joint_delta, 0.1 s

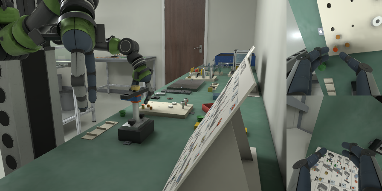R joints 11 -5 121 -29 -87 -137, 442 -348 212, 0 0 -100, -50 87 0, 38, tips 0 -28 145, 12 27 147, -12 27 147. L joints 2 -32 116 10 -50 158, 309 222 61, -6 6 -100, 96 -26 -7, 26, tips 0 22 146, 12 -21 146, -12 -21 146. Torso joints 816. Base. Camera 711 -693 313, -39 89 -23, 92 39 -3

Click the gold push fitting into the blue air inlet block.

Rt500500501i500500500m500500500 L499507468503524495501t500501500i500500500m500500501 B500500500
